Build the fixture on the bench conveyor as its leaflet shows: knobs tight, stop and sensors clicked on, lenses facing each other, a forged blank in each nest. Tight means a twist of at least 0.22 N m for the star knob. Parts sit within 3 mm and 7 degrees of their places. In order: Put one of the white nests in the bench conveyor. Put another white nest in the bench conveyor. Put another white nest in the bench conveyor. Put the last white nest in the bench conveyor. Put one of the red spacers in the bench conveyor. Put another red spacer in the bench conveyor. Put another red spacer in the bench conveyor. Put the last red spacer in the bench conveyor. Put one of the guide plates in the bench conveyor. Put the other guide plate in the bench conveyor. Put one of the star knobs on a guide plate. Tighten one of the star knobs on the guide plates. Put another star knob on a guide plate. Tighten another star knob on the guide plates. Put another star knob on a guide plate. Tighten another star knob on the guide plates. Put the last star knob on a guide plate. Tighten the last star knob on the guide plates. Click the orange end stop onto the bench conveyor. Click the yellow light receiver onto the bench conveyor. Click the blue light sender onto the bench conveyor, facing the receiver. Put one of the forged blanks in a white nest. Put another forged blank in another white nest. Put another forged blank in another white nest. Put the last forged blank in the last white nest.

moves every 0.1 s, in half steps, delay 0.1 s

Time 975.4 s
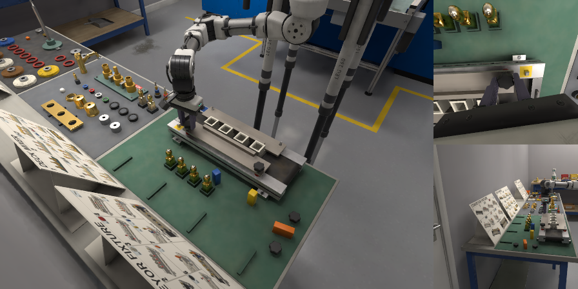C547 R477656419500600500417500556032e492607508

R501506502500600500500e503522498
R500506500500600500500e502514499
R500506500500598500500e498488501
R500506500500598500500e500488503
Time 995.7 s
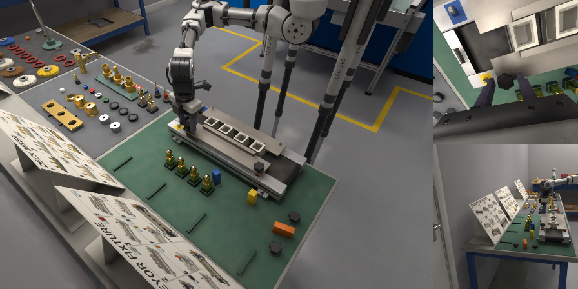C547 R476657419500600500574500432042e490591508

R500500500500500500493
R500500500500500500493
R500500500500500500493
hold
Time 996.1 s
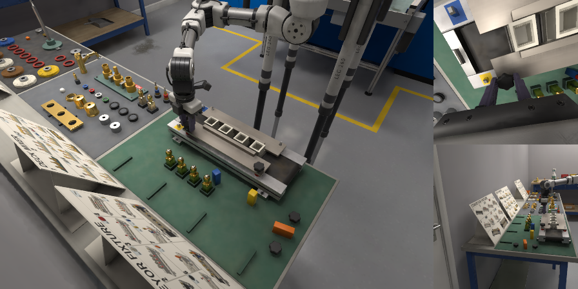C547 R476657419500600500574500432033e490591508

R500500500500500500493
R500500500500506500493
R500500500500544500500
R499500498500586500500e500506500
R499500498500606500500e500504500
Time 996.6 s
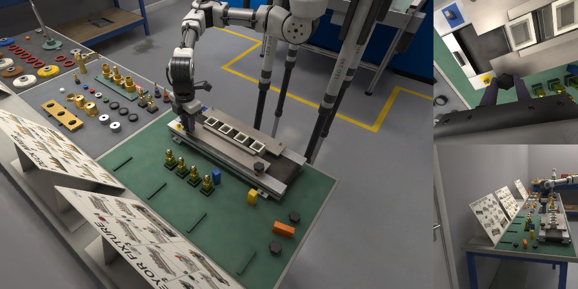C547 R476657419500600500564500423032e490592508

R499498498500608500500e500506500
R499500498498608501500e501508502
R499500498498608501500e501508502
R499500498500610500500e500508500
